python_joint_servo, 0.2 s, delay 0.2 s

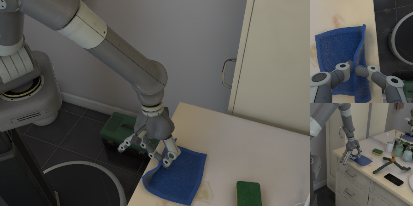R joints 74 31 40 124 -71 45 -125, 390 -348 956, -4 -26 -96, -56 80 -20, 0, tips 0 -25 177, 30 126 155, 0 -3 163, -30 126 155. Torso joints 821. Camera 208 -868 1775, 23 66 -72, 93 -37 -5
arm.servo_j([1.284, 0.548, 0.692, 2.156, -1.236, 0.784, -2.189])
arm.gripper.move(0.000)
arm.move_thumb(0.000, -0.025, 0.177)
arm.move_index(0.030, 0.126, 0.155)
arm.move_middle(0.000, -0.003, 0.163)
arm.move_ring(-0.030, 0.126, 0.155)
torso.move(0.821)

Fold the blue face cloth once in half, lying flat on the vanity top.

arm.servo_j([1.260, 0.776, 0.725, 1.749, -1.111, 1.199, -2.644])
arm.move_thumb(0.000, -0.021, 0.176)
arm.move_middle(0.000, -0.012, 0.158)
